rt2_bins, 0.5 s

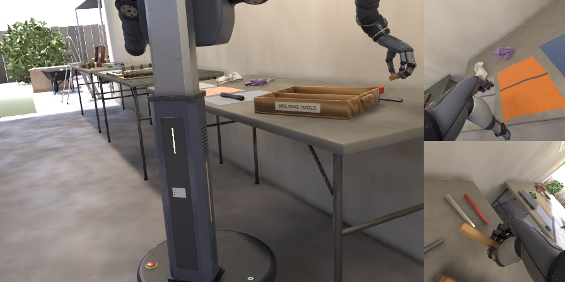R 212 -664 914, 0 0 -100, -36 -93 0, 16, tips 14 32 124, 21 62 125, 4 64 125, -12 65 122, -28 61 109. L 670 350 1023, 0 0 -100, -86 50 0, 96, tips 15 12 123, 21 -106 124, 4 -106 125, -13 -107 122, -28 -104 102. Base. Camera -1280 -552 1086, 90 35 -25, 34 -94 -8

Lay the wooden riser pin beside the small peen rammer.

0 194 171 130 128 128 159 252 129 128 128 128 128 128 128 128 128 128 128 128 128 128 128 128 128 128 128 128 128 0 128 128 128 128 128 128 128 128 128 128 128 128 128 128 128 128 128 128
